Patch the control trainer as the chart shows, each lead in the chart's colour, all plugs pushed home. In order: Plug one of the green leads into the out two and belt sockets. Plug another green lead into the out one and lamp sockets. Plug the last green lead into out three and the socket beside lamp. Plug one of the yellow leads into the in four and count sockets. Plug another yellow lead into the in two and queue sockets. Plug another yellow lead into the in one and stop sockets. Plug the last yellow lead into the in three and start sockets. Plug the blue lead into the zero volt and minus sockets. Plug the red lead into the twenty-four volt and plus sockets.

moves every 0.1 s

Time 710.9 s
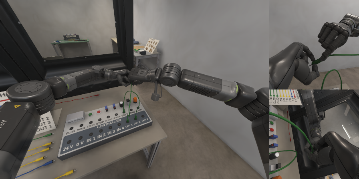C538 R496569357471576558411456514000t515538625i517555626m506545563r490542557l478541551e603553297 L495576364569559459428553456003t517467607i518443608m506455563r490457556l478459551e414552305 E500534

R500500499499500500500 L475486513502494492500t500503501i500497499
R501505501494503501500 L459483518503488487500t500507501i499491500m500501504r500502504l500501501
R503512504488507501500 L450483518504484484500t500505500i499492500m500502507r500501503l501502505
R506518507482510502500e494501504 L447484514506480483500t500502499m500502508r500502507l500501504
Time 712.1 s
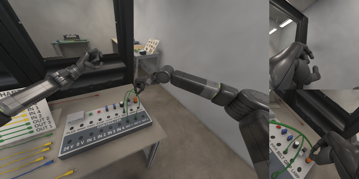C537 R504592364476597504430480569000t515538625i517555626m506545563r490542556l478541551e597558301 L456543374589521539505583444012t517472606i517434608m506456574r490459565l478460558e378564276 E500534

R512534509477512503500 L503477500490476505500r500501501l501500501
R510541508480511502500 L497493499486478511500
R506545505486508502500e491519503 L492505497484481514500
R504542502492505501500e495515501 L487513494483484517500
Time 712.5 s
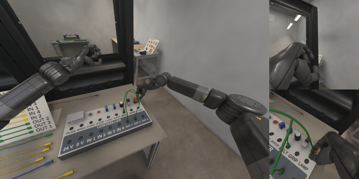C538 R507610366471594481442499581000t515538625i517555626m506545563r490542556l478541551e593564303 L454541374569543559513572432012t517472606i517434608m506456574r490460566l479460559e377568274 E500534

R502531500e497513500 L487518490483488518500
R501517499 L488517488485491516500
L491514489488494513500
L495509493492497508500
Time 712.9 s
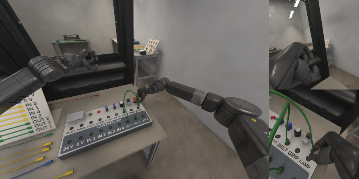C538 R507616366471594480443500582000t515538625i517555626m506545563r490542556l478541551e592568303 L448548370552565556508561421012t517472606i517434608m506456574r490460566l479460559e375561271 E500534

hold
hold
L501498499
hold
hold
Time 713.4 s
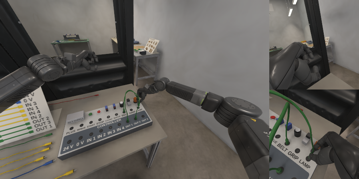C538 R507616366471594480443500582000t515538625i517555626m506545563r490542556l478541551e592568303 L448549370551567554508559420012t517472606i517434608m506456574r490460566l479460559e375560271 E500534

hold
L501498499
R502498499 L502498499
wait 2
L501498498
hold
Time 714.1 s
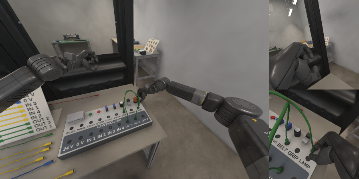C538 R507616366471594480443500582000t515538625i517555626m506545563r490542556l478541551e593568303 L448548370551567554508559420012t517472606i517434608m506456574r490460566l479460559e375560271 E500534

R501501499
R501503499500500502500
R502506500501500503500
R502506500
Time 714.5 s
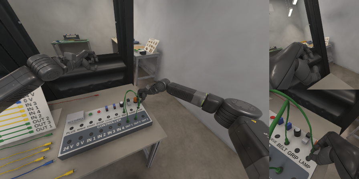C538 R508618367469593480443498582000t515538625i517555626m506545563r490542556l478541551e593569302 L448548370551567554508559420012t517472606i517434608m506456574r490460566l479460559e375560271 E500534

R501506499500500502500
R500504499500500501500
R500505498
R500505498
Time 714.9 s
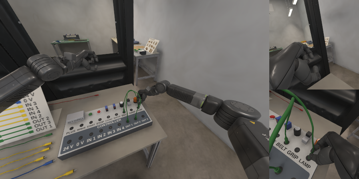C538 R507620367468593481443497582000t515538625i517555626m506545563r490542556l478541551e593571302 L448548370551567554508559420012t517472606i517434608m506456574r490460566l479460559e375560271 E500534

R501505498
R501504499
hold
hold
